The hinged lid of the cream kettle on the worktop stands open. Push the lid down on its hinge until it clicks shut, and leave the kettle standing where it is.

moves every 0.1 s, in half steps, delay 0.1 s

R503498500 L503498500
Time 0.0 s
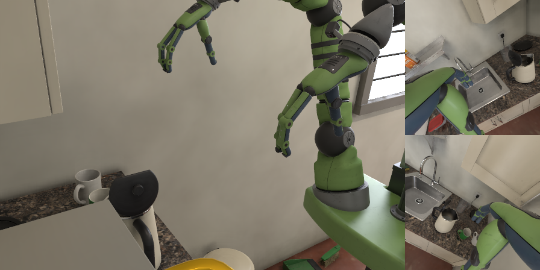C525 R499562493500600500415500447118t515472641i523610644m506610644e599533553 L556570400500600500585500553118t515527641i523390644m506390644e672531397

R504504489
R506512469
R509526441
R512540416
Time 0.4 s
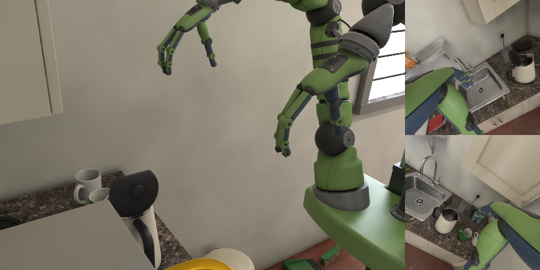C525 R500564488500600500415500447118t515472641i523610644m506610644e598533552 L556570401500600500585500553118t515527641i523390644m506390644e671531397

R513552398
R511556392
R508558389
R508560391
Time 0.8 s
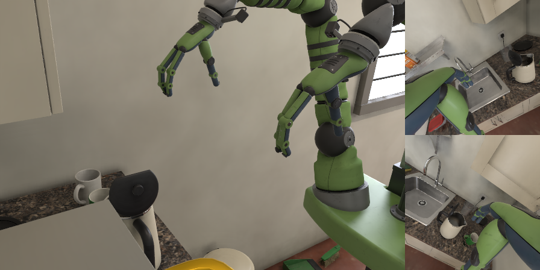C525 R501574470500600500415501447118t515472641i523610644m506610644e592533547 L556570400500600500585500553118t515527641i523390644m506390644e671531397

R506564393
R505566394
R500568395
R496570396
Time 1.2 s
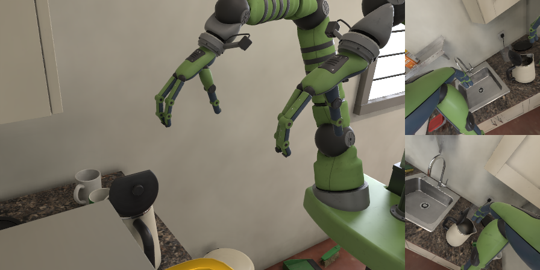C525 R502586451500600500415501447118t515472641i523610644m506610644e583534539 L556570400500600500585500553118t515527641i523390644m506390644e672531397

R491574399
R487576403
R480580411
R475584420
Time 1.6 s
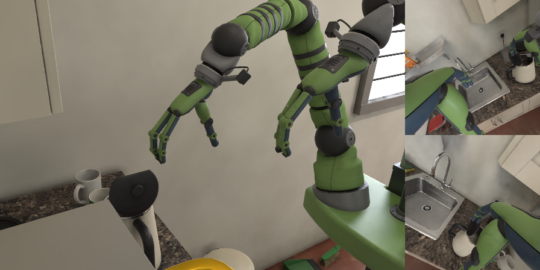C525 R500598435501600500415501447118t515472641i523610644m506610644e575536531 L556570400500600500585500553118t515527641i523390644m506390644e672531397

R471580438
R472566458
R480542478
hold
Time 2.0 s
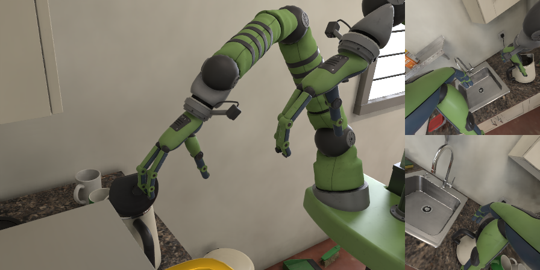C525 R495611424501600500415501447118t515472641i523610644m506610644e566540520 L556570400500600500585500553118t515527641i523390644m506390644e672531397

R499504498
hold
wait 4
R504496502
hold
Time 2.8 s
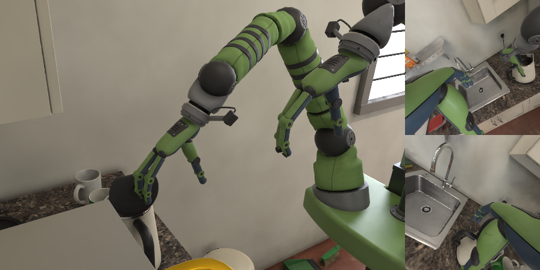C525 R494613424500600500415500447118t515472641i523610644m506610644e565541519 L556570400500600500585500553118t515527641i523390644m506390644e672531397

hold
hold
R501498504
R492502516
R482504532
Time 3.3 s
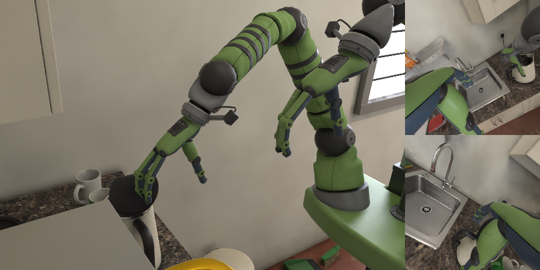C525 R494613424500600500415500447118t515472641i523610644m506610644e565541519 L556570400500600500585500553118t515527641i523390644m506390644e672531397

R472502548
R467496555
R465494559
R463496563
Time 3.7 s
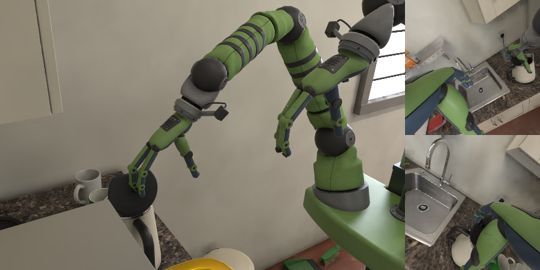C525 R488613433500600500415500447118t515472641i523610644m506610644e565541524 L556570400500600500585500553118t515527641i523390644m506390644e672531397

R460506565
R458518566
R462530564
R467540557
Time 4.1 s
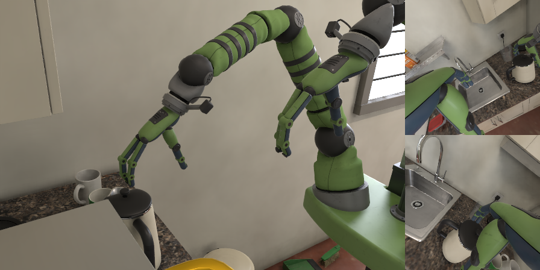C525 R481615443500600500415500447118t515472641i523610644m506610644e565541527 L556570400500600500585500553118t515527641i523390644m506390644e672531397

R476542547
R482540535
R490534523
R495530517
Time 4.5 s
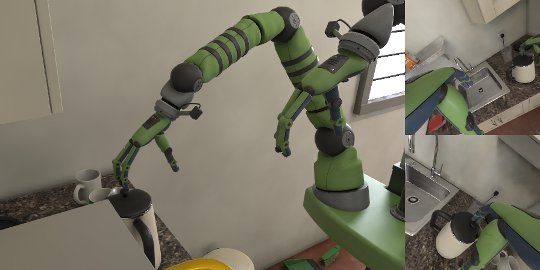C525 R476623451500600500415500447118t515472641i523610644m506610644e563542530 L556570400500600500585500553118t515527641i523390644m506390644e672531397

R497524510
R501522507
R501522504
R501520504
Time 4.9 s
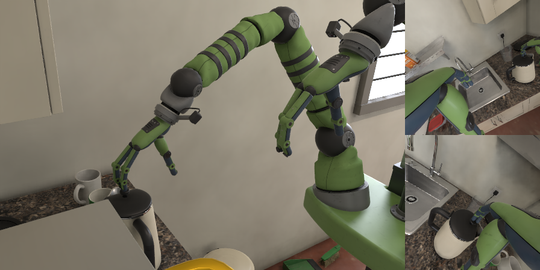C525 R475625452498600498415497447118t515472641i523610644m507610642e563542531 L556570400500600500585500553118t515527641i523390644m506390644e672531397

Rm498501502
hold
hold
R506490508m497502503
R516462513
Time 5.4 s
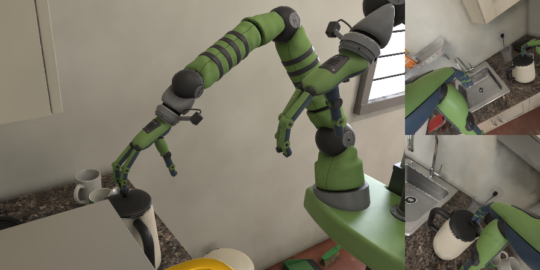C525 R475625452497600498416496447118t515472641i523610644m507610642e564542531 L556570400500600500585500553118t515527641i523390644m506390644e671531397

R540432524
R567412533m500499499
R596422546m501499499
R608444552
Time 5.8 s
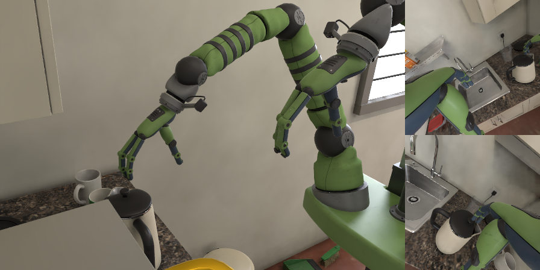C525 R483614457499600500415499447118t515472641i523610644m505611645e574537538 L556570400500600500585500553118t515527641i523390644m506390644e672531397

R601470547m501500499
R585484539
R553494524
hold
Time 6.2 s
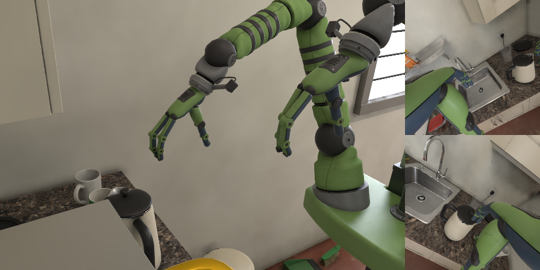C525 R499609465500600500415499447118t515472641i523610644m506611643e588534546 L556570400500600500585500553118t515527641i523390644m506390644e672531397

hold
hold
hold
hold
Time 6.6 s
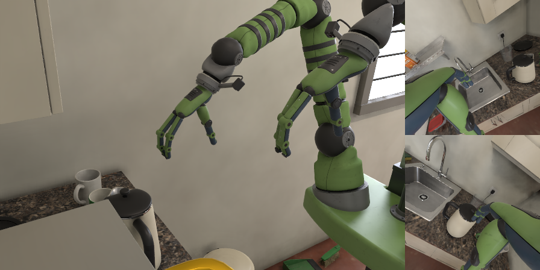C525 R501609465500600500415500447118t515472641i523610644m506611643e588534546 L556570400500600500585500553118t515527641i523390644m506390644e671531397

hold
hold
hold
hold
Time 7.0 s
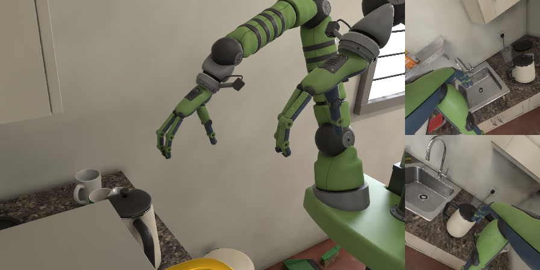C525 R501609465500600500415500447118t515472641i523610644m506611643e589534546 L556570400500600500585500553118t515527641i523390644m506390644e672531397

hold
hold
hold
hold
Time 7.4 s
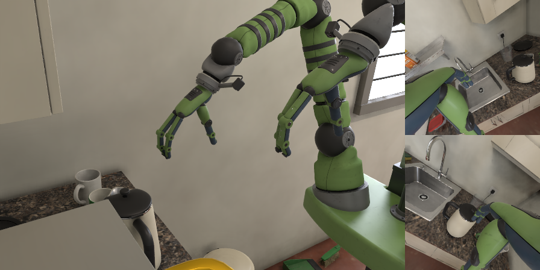C525 R501609465500600500415500447118t515472641i523610644m506611643e588534546 L556570400500600500585500553118t515527641i523390644m506390644e672531397

done
